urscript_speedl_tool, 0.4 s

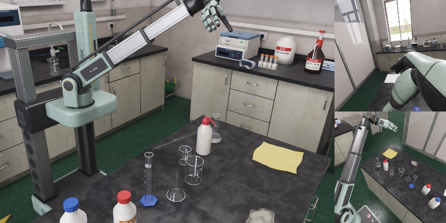R 214 164 1100, 46 67 -58, -61 -23 -76, 96, tips 15 -12 123, 21 106 124, 4 106 125, -13 107 122. Camera 763, 1 43 90, 100 -3 0

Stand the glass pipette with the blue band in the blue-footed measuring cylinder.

speedl(in_tool([0.000, -0.001, 0.001, 0.00, 0.00, 0.00]), a=5)
rq_move(26)
set_thumb([0.000, 0.000, 0.000])
set_index([-0.010, 0.000, 0.000])
set_middle([0.000, -0.111, -0.038])
set_ring([0.000, -0.105, -0.015])
